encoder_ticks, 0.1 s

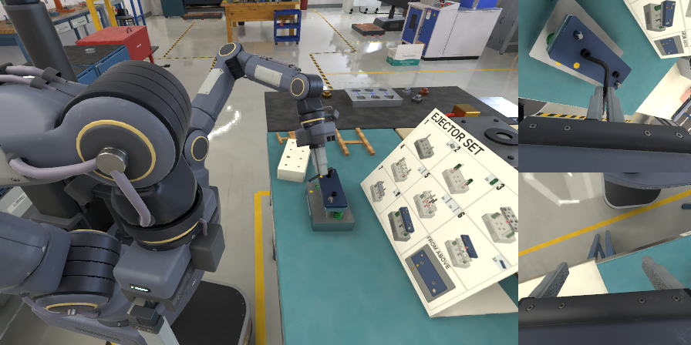R joints -18 -10 -1 103 -19 93 17, 302 -242 281, 0 0 -100, 0 100 0, 110. L joints 73 44 93 110 -46 58 -103, 448 208 142, 29 -49 -82, 64 -54 55, 5. Torso joints 480. Base. Camera 424 -384 589, -19 76 -62, 97 22 -2
1845,1932,2038,3219,1828,3109,2241,110,2884,2551,3111,3304,1521,2707,878,5,480,0,0,2048

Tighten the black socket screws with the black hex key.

1845,1932,2038,3219,1828,3109,2241,110,2885,2553,3109,3304,1520,2706,876,0,480,0,0,2048
